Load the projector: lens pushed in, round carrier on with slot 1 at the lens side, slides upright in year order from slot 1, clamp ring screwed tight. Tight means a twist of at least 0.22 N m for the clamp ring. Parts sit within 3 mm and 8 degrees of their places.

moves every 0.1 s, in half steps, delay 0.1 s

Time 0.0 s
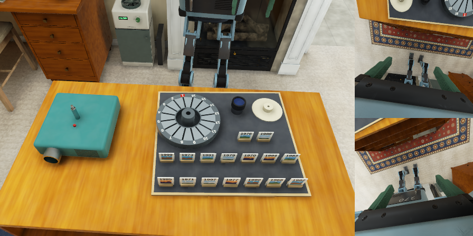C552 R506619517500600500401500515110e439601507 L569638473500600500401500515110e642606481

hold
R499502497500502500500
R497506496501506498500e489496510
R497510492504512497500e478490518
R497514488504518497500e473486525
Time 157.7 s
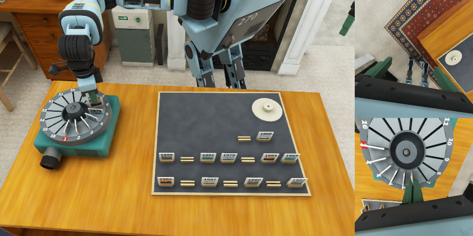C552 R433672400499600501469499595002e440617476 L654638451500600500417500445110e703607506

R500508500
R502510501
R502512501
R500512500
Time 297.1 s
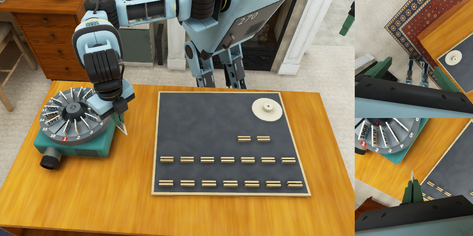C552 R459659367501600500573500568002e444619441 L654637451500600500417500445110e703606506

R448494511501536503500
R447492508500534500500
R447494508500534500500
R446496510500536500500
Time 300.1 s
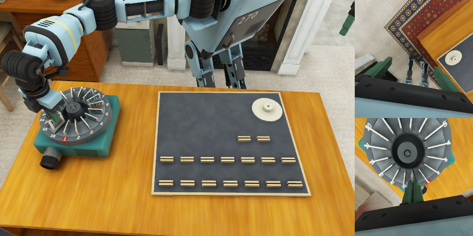C552 R407670378500600500589500454002e443618446 L654638451500600500417500445110e703606507

R501504498
hold
hold
hold
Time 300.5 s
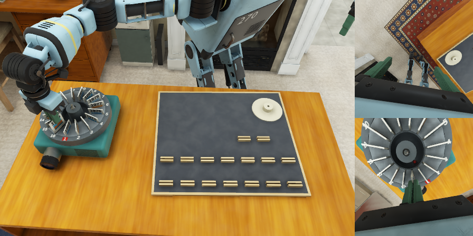C552 R407670377500600500589500454002e443618446 L654638451500600500417500445110e703606507

hold
R499502502
hold
R500500500
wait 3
R499502502
R501504503
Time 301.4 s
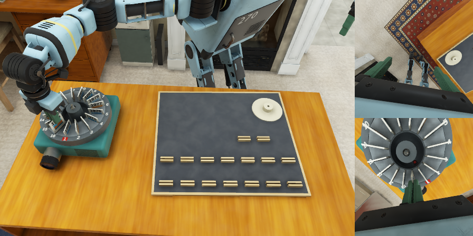C552 R407671378500600500589500454002e443618446 L654638451500600500417500445110e703606507

R501504503
R502504501
R500506500
R500508500
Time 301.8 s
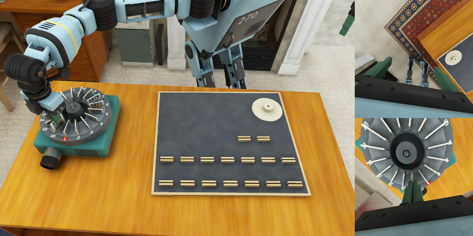C552 R407672378500600500589500454002e443618446 L654638451500600500417500445110e703606507

R500510500
R500510500
R498512499
R498512499
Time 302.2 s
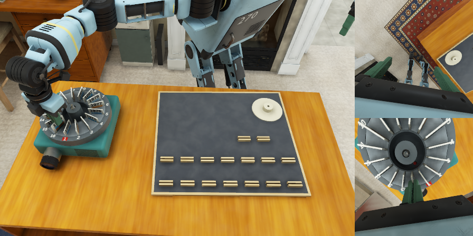C552 R407674378500600500589500454002e443618446 L654638451500600500417500445110e703606507

R498512499
R500510500
R502508501e500510500
R502508501
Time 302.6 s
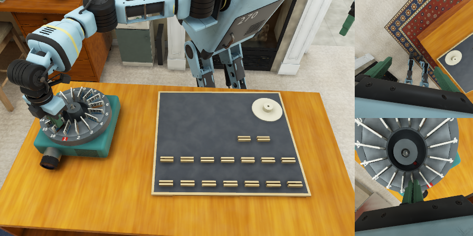C552 R407676378500600500589500454002e443619446 L654638451500600500417500445110e703606507

R500506500
R499502502
R499504502
R500502500
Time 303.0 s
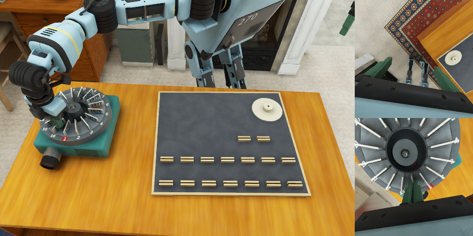C552 R407677378500600500589500454002e443620446 L654638451500600500417500445110e703607506

hold
hold
R500500500500500500514
R500500500500500500508
hold
